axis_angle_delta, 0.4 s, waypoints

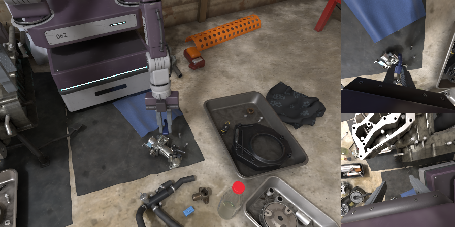R 400 -260 404, 0 1 -100, -100 0 0, 75. L 519 128 115, 29 -4 -96, 45 89 10, 21. Camera 1009 -74 813, -60 27 -76, 41 91 0

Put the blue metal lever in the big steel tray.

right position: 0.0 0.0 0.0
left position: -1.5 15.2 -0.1; rotation: 0.49 0.47 0.74 7.5; gripper: 0.0
